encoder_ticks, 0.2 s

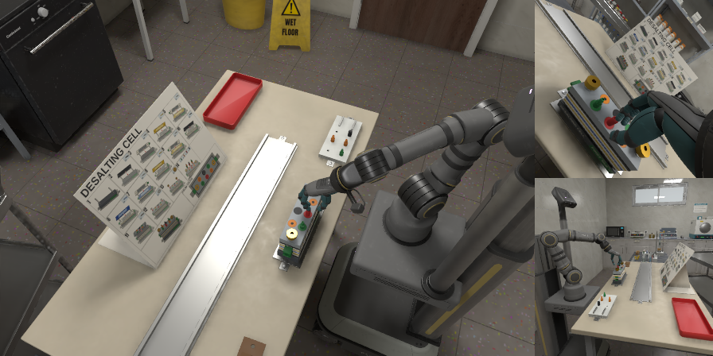R joints -47 -31 -2 130 -28 51 47, 313 178 128, 2 1 -100, 99 17 2, 17, tips 12 24 105, 19 52 104, 6 55 105. Torso joints 387. Base. Camera 189 754 1033, 24 -54 -80, -92 -40 0
1512,1698,2025,3527,1730,2631,2588,17,12,24,105,19,52,104,6,55,105,387,0,0,2048

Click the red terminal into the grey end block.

1511,1703,2024,3527,1735,2639,2583,19,13,24,105,20,56,106,6,55,105,385,0,0,2048
